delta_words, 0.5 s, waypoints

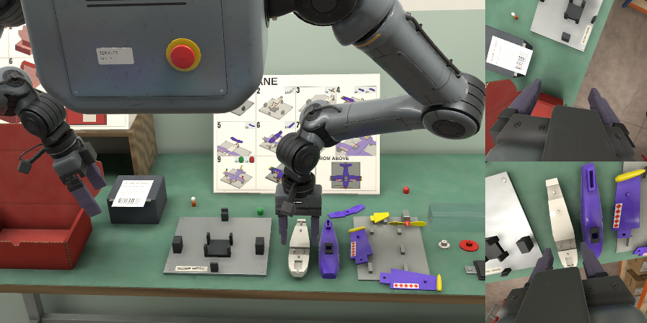R 76 875 1167, 0 100 0, 99 0 -12, 55. L -349 755 1181, 34 94 3, 8 0 -100, 94. Base. Camera 1737, -3 50 86, 100 5 0

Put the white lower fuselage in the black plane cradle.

R left 8 up 2 away 16 tipaway 0 open 5 L right 0
